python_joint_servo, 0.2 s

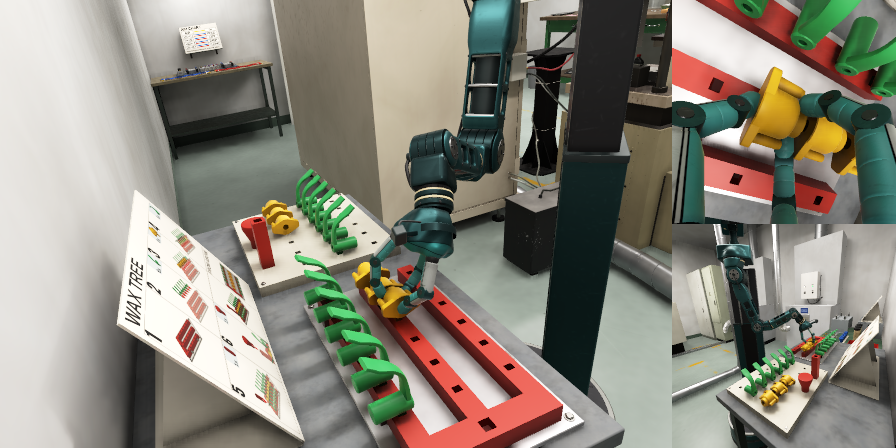R joints -83 11 104 15 -72 118, 161 472 928, 37 31 -87, 70 -71 5, 33, tips 0 -28 151, 20 12 151, -20 11 151. Torso joints 746. Base. Camera -58 1035 1369, 43 -78 -44, -90 -43 -13
arm.servo_j([-1.445, 0.197, 1.818, 0.266, -1.261, 2.060])
arm.gripper.move(0.033)
arm.move_thumb(0.000, -0.028, 0.151)
arm.move_index(0.020, 0.012, 0.151)
arm.move_middle(-0.020, 0.011, 0.151)
torso.move(0.746)
base.move(0.000, 0.000, 0.000)

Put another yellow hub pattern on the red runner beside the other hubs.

arm.servo_j([-1.444, 0.190, 1.802, 0.268, -1.239, 2.053])
arm.gripper.move(0.018)
arm.move_thumb(0.000, -0.007, 0.142)
arm.move_index(0.002, -0.009, 0.138)
arm.move_middle(-0.004, -0.006, 0.141)
